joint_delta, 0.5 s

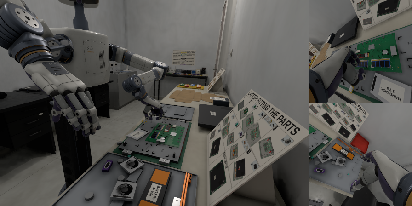R joints -4 146 -33 128 32 1 102, 413 -428 230, 0 0 -100, 100 0 0, 96, tips 15 -12 123, 21 106 124, 4 106 125, -13 107 122, -28 104 102. L joints 72 12 -99 109 41 -111 126, 453 12 58, -1 6 -100, -85 -52 -2, 7, tips 18 -31 106, 18 -63 107, 6 -43 74, -10 -41 66, -21 -39 60. Torso joints 710. Base. Camera 693 -665 380, -32 90 -30, 94 34 3

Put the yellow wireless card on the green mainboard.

R500500500500500499500500 L544503422529674469760507t499505500i499495500m500500500r500500500l500500500 B500500500
